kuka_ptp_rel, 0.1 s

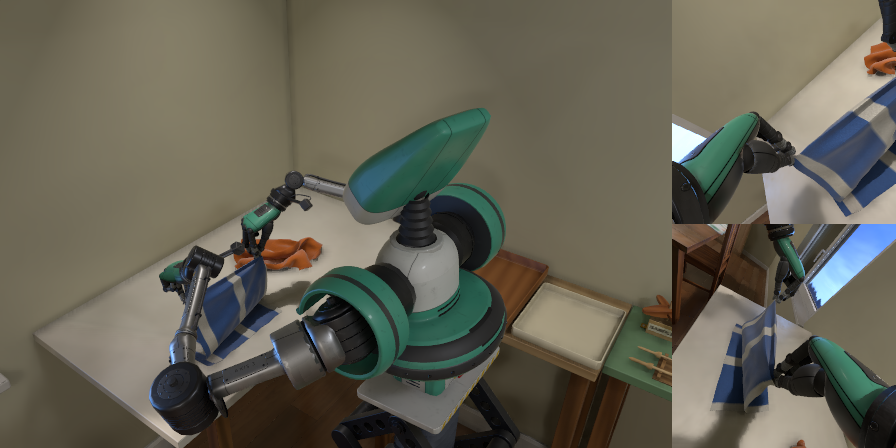R joints 64 37 -51 87 89 -67 -35, 556 -78 184, 5 14 -99, 33 93 15, 0, tips 14 42 125, 25 52 126, 5 47 126, -10 43 56, -22 42 51. L joints 63 54 -59 114 40 -68 49, 556 166 189, 17 -2 -98, -97 14 -18, 0, tips 15 -39 126, 24 -50 125, 8 -49 127, -10 -43 56, -22 -42 51. Torso joints 276. Base. Camera -424 848 1072, 52 -68 -51, -79 -61 0

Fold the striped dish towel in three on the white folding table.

R: PTP_REL {A1 1.25, A2 -1.08, A3 0.16, A4 -2.13, A5 0.25, A6 -0.88, A7 -0.70}
L: PTP_REL {A1 1.07, A2 -1.05, A3 0.31, A4 -1.72, A5 0.86, A6 -0.36, A7 -1.20}
